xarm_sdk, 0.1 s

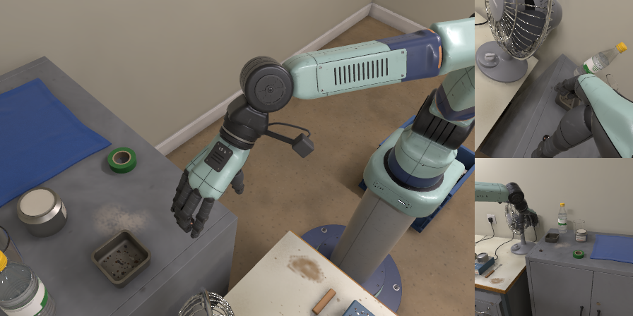R 621 -183 1039, -1 0 -100, 100 1 -1, 96, tips 15 -12 123, 21 106 124, 4 106 125, -13 107 122, -28 104 102. Camera 910 74 1648, -50 -39 -77, -68 73 7
arm.set_servo_cartesian([621.3, -183.3, 1039.2, -179.7, 0.0, 90.7])
arm.set_gripper_position(850)
arm.move_thumb(14.9, -12.1, 123.1)
arm.move_index(21.1, 105.7, 124.2)
arm.move_middle(4.0, 106.3, 125.3)
arm.move_ring(-12.5, 106.7, 121.6)
arm.move_little(-28.1, 104.4, 102.2)

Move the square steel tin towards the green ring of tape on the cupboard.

arm.set_servo_cartesian([673.4, -216.2, 1014.2, -180.1, -0.1, 90.6])
arm.move_thumb(14.9, -12.0, 123.1)
